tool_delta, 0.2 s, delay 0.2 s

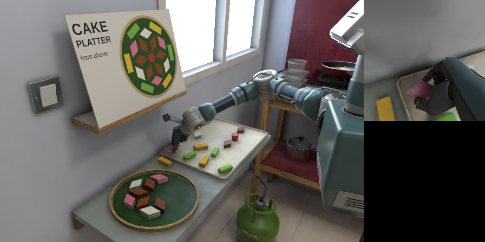R -34 623 1068, -28 96 -4, -13 0 99, 18, tips 15 24 124, 15 69 125, 6 44 64, -10 42 58, -21 41 52. Base. Camera 666, 0 42 91, 100 -1 0

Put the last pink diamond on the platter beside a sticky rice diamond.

R509468481501500498485t501507499i501493499m500500500r500500500l500500500 B500500500
